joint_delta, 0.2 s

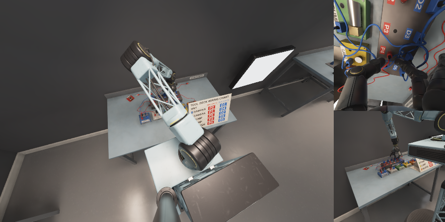R joints -17 65 -42 101 57 36 -58, 697 -189 964, -3 -14 -99, 100 6 -3, 24, tips 0 -23 176, 30 124 157, 0 24 179, -30 125 156. Torso joints 750. Camera 3 176 1887, 49 -21 -85, -39 -92 0

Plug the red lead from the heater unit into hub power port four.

R494498499502497502506503t500500500i500501500m500504501r500499500
